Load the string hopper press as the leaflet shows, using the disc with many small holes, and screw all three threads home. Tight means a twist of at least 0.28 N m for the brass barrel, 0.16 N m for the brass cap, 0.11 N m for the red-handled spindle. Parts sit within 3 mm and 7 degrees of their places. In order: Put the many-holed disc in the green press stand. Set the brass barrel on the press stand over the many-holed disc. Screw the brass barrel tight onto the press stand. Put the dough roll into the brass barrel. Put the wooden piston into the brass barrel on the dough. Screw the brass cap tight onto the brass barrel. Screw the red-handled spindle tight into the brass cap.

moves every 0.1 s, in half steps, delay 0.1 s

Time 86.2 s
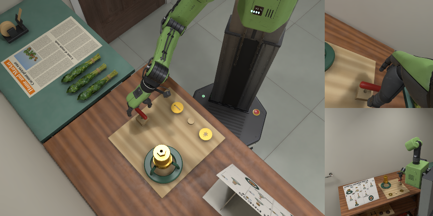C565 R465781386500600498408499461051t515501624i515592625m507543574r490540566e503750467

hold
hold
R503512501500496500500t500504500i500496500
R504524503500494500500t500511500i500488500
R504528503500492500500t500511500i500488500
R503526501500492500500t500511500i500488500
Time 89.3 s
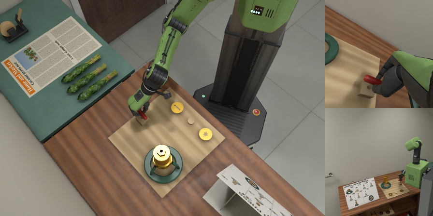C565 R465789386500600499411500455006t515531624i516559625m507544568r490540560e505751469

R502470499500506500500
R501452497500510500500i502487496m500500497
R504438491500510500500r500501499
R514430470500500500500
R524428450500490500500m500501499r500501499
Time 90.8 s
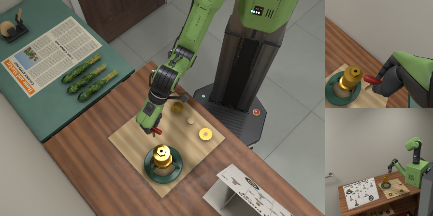C565 R482744349501600499434500425006t516531624i516559625m507545563r490542556e511746421

R525478443498480501500
R519498454500484500500
R512512471500490500500
R506514486
R504510495
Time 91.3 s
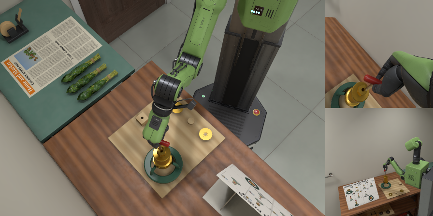C565 R487739335501600500447500415006t516531624i516559625m507545563r490542556e516740409

R502502499
hold
R500500500500500500500
hold
R502504504
R503508505
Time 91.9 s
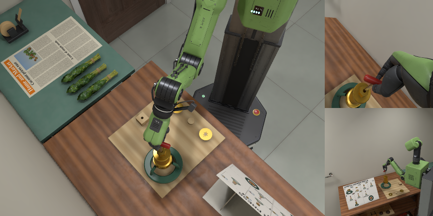C565 R487740334501600499448500415006t516531624i516559625m507545563r490542556e516741409

R502510504
R500508500
R499510498
R499510498
R499510498
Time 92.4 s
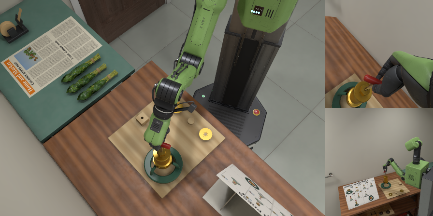C565 R488743335501600499448500415006t516531624i516559625m507545563r490542556e517742411

R499510498
R499510498
R500508500
R500506500
Rt500512496i502486495r500501500
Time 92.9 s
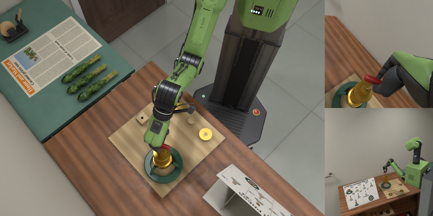C565 R487745335501600499448500415006t515532624i516559625m507545563r490542556e517743411

R500500500
hold
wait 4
Rt500508498i501492497
R499502507500502500500t500501500i500499500
R492500529500508500500t500499500i500501500
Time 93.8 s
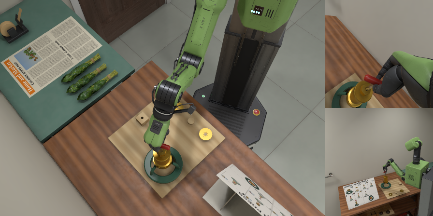C565 R487745334501600499448500415006t515531624i516559625m507545563r490543556e517743411

R489500553500514500500t500497500i500502500
R502500571500512500500t500495500i500500499
R523498576t500493500i500503499m500500502r500499502
R548498554500492500500t500486501i500513499m500501504r500499505
R563498522502480499500t500479500i500523499m499499506r500497506
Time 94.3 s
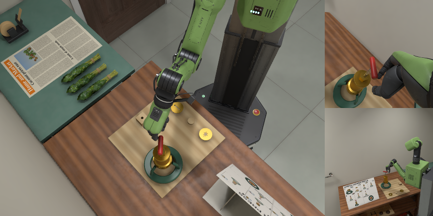C565 R488745348501600498441499419014t515527624i515566626m507545563r490543556e516748421

R556500478502474499500t500481500i500522499m499500506r500498506
R537502445500476500500t500489500i501518499m499499505r500499505
R506502428500486500500i501515499m500499505
R476504431500498500500r500500502
R450502458500512500500
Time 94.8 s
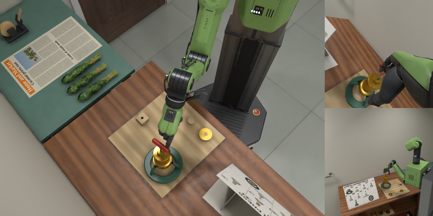C565 R498745342501600499456500410048t515505624i516592625m506544572r490540565e524748416

R436500494500522500500
R445500533498526501500i499499501
R467500559498522501500i499497501
R507502566500510500500i498494501
R539502559500498500500i499493501
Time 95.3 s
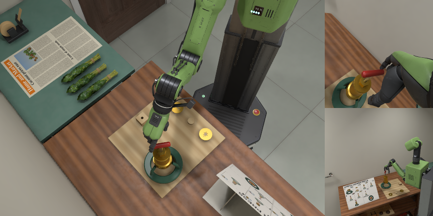C565 R486746343501600499442500419051t515505625i516597624m506544574r490540566e515746418

R559502528500484500500i500493501
R564502494502474499500i501493501
R545502457502474499500
R519502432500482500500i501497500
R482500430500494500500i501500500
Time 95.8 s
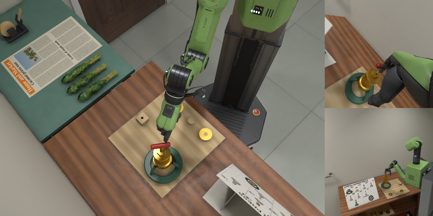C565 R498746347501600499453500412046t515505625i514587626m506544574r490540566e524750420

R455502447500508500500i501502500
R438502484500520500500i500504500
R440500519498526501500i500504500
R464500552498522501500i499504500
R496500572500514500500
